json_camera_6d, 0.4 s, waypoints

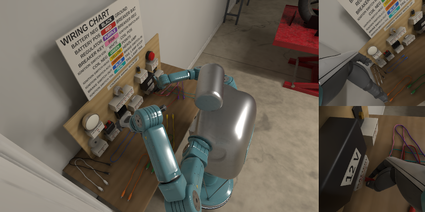R -54 -109 1459, -68 52 52, 51 -18 84, 0, tips 14 38 124, 16 58 125, 7 45 63. L -104 109 747, 6 62 78, 87 35 -35, 96, tips 15 12 123, 21 -106 124, 4 -106 125. Base. Camera 1927, -6 -62 -78
{"right": {"position": [-0.054, -0.109, 1.459], "rotation": [-0.530, -0.837, 0.138, 0.506, -0.182, 0.843], "gripper": 0.000, "thumb": [0.014, 0.038, 0.124], "index": [0.016, 0.058, 0.125], "middle": [0.007, 0.045, 0.063]}, "left": {"position": [-0.104, 0.109, 0.747], "rotation": [0.493, -0.700, 0.517, 0.868, 0.351, -0.351], "gripper": 0.096, "thumb": [0.015, 0.012, 0.123], "index": [0.021, -0.106, 0.124], "middle": [0.004, -0.106, 0.125]}, "base": [0.000, 0.000, 0.000]}

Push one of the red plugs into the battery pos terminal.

{"right": {"position": [-0.059, -0.112, 1.461], "rotation": [-0.528, -0.838, 0.135, 0.505, -0.182, 0.844], "gripper": 0.000, "thumb": [0.019, 0.060, 0.115], "index": [0.020, 0.037, 0.116], "middle": [0.007, 0.045, 0.063]}, "left": {"position": [-0.105, 0.109, 0.748], "rotation": [0.493, -0.700, 0.517, 0.868, 0.351, -0.352], "gripper": 0.096, "thumb": [0.015, 0.012, 0.123], "index": [0.021, -0.106, 0.124], "middle": [0.004, -0.106, 0.125]}, "base": [0.000, 0.000, 0.000]}
